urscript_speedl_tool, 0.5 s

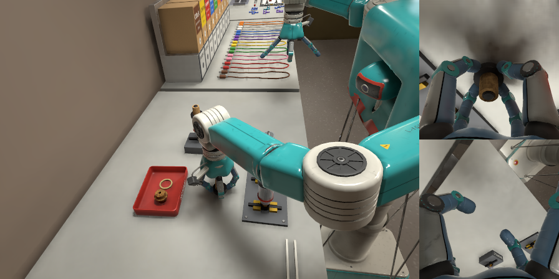R 251 374 895, 0 100 0, -20 0 -98, 48, tips 0 -31 111, 97 0 108, 0 31 111, -95 0 110. L -28 538 455, 0 100 0, -99 0 -11, 32, tips 0 23 122, 24 0 122, 0 -23 123, -23 0 122. Base. Camera 564, -6 63 78, 99 10 0

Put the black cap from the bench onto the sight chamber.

speedl(in_tool([0.000, 0.000, 0.000, 0.00, 0.00, 0.00]), a=5) # right
rq_move(158) # right
set_thumb([0.000, 0.000, 0.000]) # right
set_index([0.000, 0.000, 0.000]) # right
set_middle([0.000, 0.000, 0.000]) # right
set_ring([0.000, 0.000, 0.000]) # right
speedl(in_tool([-0.004, 0.004, -0.131, 0.00, 0.00, -0.24]), a=5) # left
rq_move(219) # left
set_thumb([0.000, 0.000, 0.000]) # left
set_index([0.000, 0.000, 0.000]) # left
set_middle([0.000, 0.000, 0.000]) # left
set_ring([0.000, 0.000, 0.000]) # left
set_base([0.000, 0.000, 0.000])
